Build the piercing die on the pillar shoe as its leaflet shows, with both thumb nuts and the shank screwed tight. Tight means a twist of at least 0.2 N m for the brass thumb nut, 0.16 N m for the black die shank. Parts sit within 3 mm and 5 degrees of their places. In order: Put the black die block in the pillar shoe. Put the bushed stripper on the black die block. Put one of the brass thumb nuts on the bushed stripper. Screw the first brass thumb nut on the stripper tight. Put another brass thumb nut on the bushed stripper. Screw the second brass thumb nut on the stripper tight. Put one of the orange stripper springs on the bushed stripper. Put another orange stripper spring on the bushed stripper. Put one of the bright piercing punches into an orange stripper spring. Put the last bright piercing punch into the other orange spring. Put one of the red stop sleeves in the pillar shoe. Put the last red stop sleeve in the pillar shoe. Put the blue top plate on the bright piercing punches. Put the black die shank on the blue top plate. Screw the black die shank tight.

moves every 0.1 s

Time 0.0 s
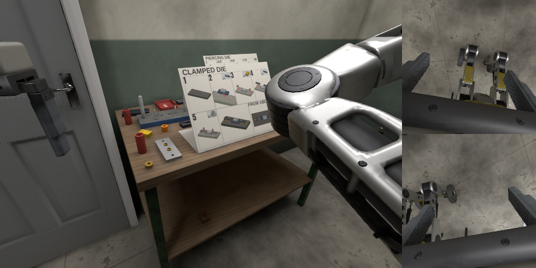C529 R599544316500600499598500518110e534521314 L437535300500600500598500519110e384510262 E489529

hold
R500498500 L500498500
R500492500e500492500 L500492500e500492500
R500485500e500484500 L500484500e500484500
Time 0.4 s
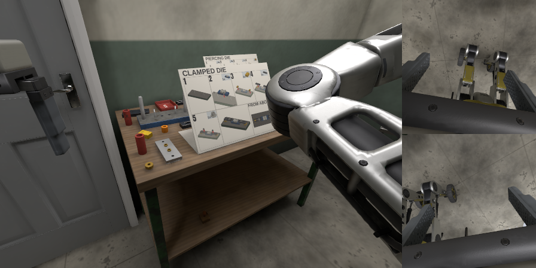C529 R599543316500600499598500518110e534522313 L437534300500600500598500519110e384511262 E489529

R500478500e500479500 L500478500e500479500
R500474500e501476500 L500474500e501477501
R500474500e501476500 L500474500e501476500
R500478500e500478500 L500478500e500478500
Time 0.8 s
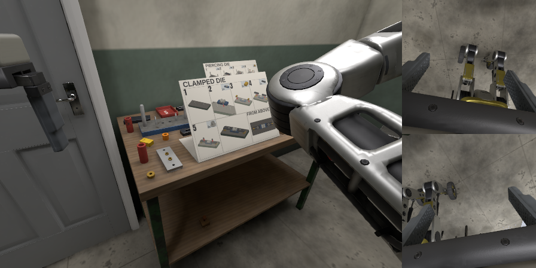C529 R598542317500600500598500518110e534521314 L437533300500600500598500519110e385511262 E489529

R500479500e500479500 L500479500e500479500
R500480500e500479500 L500480500e500479500
R500479500e500479500 L500480500e500479500
R500479500e500479500 L500479500e500479500
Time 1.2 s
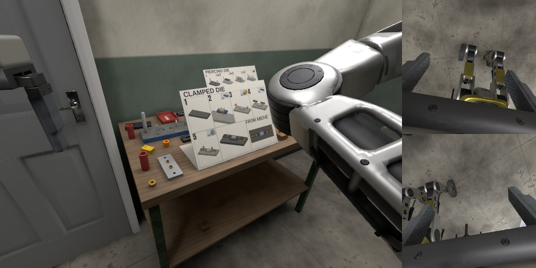C529 R598542317500600499598500518110e534521314 L437533300500600500598500519110e385511262 E489529

R500479500e500479500 L500479500e500479500
R500481500e500480500 L500481500e499480500
R500487500e499484501 L500487500e498483499
R500494500e498491500 L500494500
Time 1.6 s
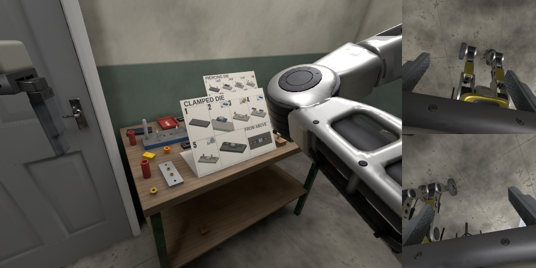C529 R599544316500600499598500517110e534521314 L437535300500600500598500519110e384511262 E489529

R500499500e499498500
hold
hold
hold
B500500496
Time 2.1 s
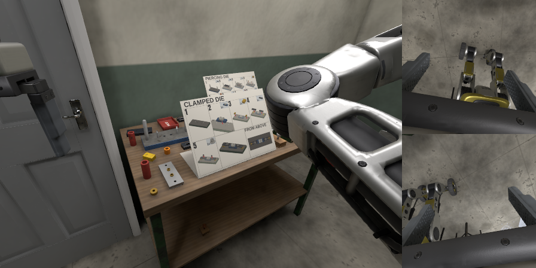C529 R599544316501600499598500518110e534521314 L437535300500600500598500519110e384510262 E489529

B500500484
B500500466
R502500499 B500500449
L502499501 B500500440
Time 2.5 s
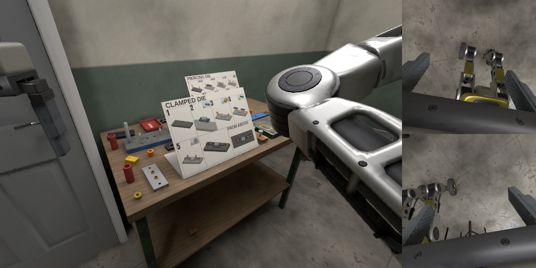C529 R599544316501600499598500518110e532521314 L437535300500600500598500519110e383510259 E489529

B500500439
L500500500 B500500445
B500500458
B500500477
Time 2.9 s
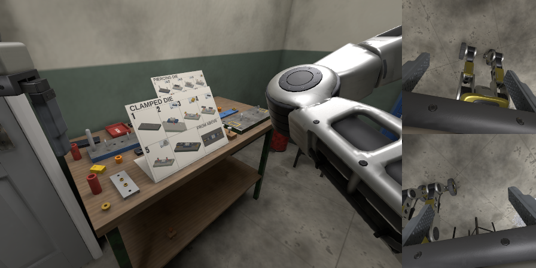C529 R599544316500600500598500518110e533521314 L437535300500600500598500519110e384510261 E489529

R499500501 B503500493
R498500501 L498500499 B511500501
B522500501
B534500500
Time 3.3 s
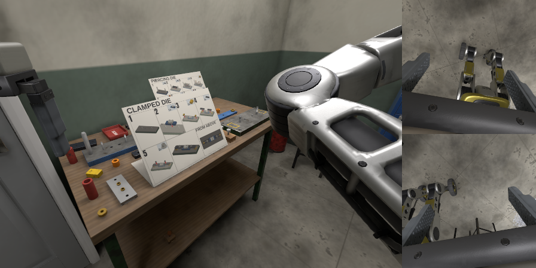C529 R599544317500600500598500518110e534521312 L437535300500600500598500519110e385510260 E489529

B545500500
B554500500
B560500499
B564500499
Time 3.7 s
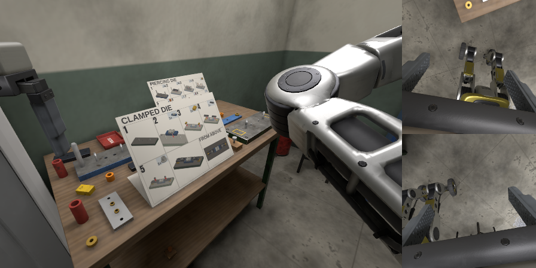C529 R599544316500600500598500518110e535521310 L437535300500600500598500519110e385510258 E489529

B566500500
B566500500
B563500500
B558500500
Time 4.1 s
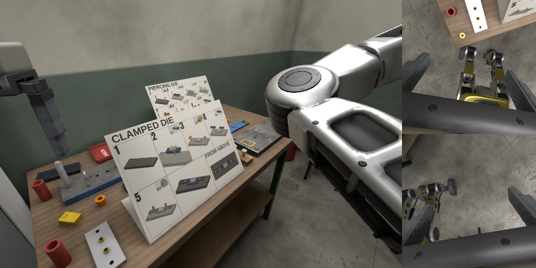C529 R599544316501600499598500518110e535521310 L437535300500600500598500519110e385510258 E489529

B551500500
R500499499 B543500500
B533500500
B522500500
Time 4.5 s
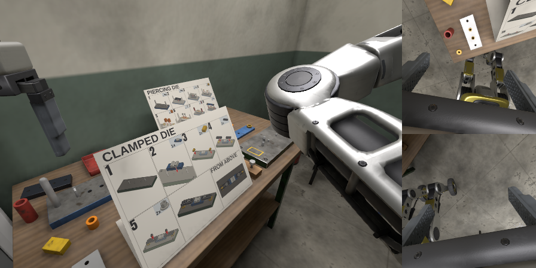C529 R599544316501600499598500518110e534521312 L437535300500600499598500519110e385510260 E489529

B510500499
B502500494
B499500483
B500500469
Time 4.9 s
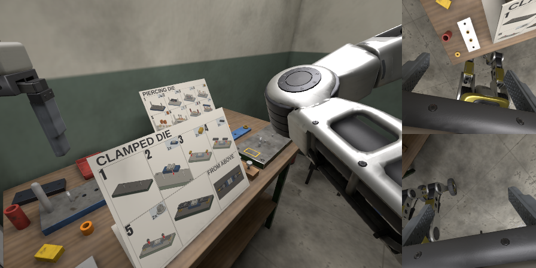C529 R599544317501600500598500518110e533521314 L437535300500600500598500519110e384510261 E489529

R501501500 L501500502 B500500456
B501500445
R501500499 L501500500 B501500436
R501500499 L501500500 B500500429
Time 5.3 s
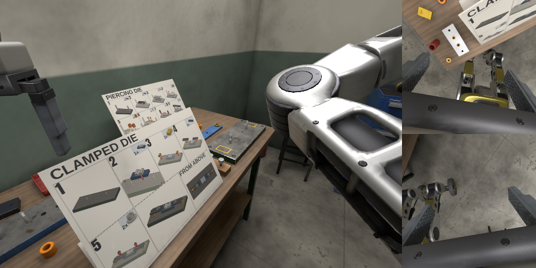C529 R599544316501600500598500518110e534521314 L437535300500600500598500519110e385510262 E489529

B500500426
B500500425
B500500428
B500500433
